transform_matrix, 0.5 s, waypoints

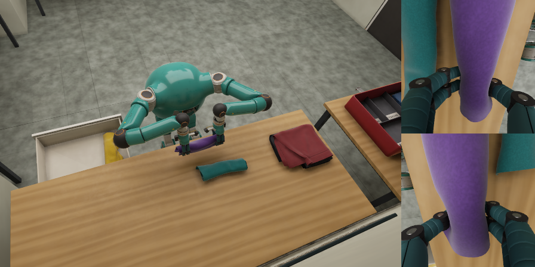R 441 -123 896, 17 0 -99, 98 -2 17, 24, tips 0 -26 145, 12 16 147, -12 15 147. L 446 76 898, 17 0 -99, -99 2 -17, 23, tips 0 25 146, 12 -15 147, -12 -15 147. Base. Camera 1083 -399 2130, -48 27 -83, 38 92 8
right matrix: 0.020 0.985 0.172 0.441 1.000 -0.020 -0.004 -0.123 -0.001 0.172 -0.985 0.896; gripper: 0.024; thumb: 0.000 -0.026 0.145; index: 0.012 0.016 0.147; middle: -0.012 0.015 0.147
left matrix: -0.018 -0.985 0.169 0.446 -1.000 0.018 -0.001 0.076 -0.002 -0.169 -0.986 0.898; gripper: 0.023; thumb: 0.000 0.025 0.146; index: 0.012 -0.015 0.147; middle: -0.012 -0.015 0.147
base: 0.000 0.000 0.000

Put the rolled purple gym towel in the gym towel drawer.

right matrix: 0.021 0.985 0.172 0.442 1.000 -0.021 -0.005 -0.123 -0.002 0.172 -0.985 0.897; gripper: 0.009; thumb: 0.000 -0.022 0.144; index: 0.012 0.012 0.146; middle: -0.012 0.011 0.146
left matrix: -0.017 -0.985 0.169 0.446 -1.000 0.017 -0.002 0.077 -0.001 -0.169 -0.986 0.897; gripper: 0.019; thumb: 0.000 0.023 0.146; index: 0.012 -0.013 0.146; middle: -0.012 -0.013 0.146
base: 0.002 -0.001 -0.021
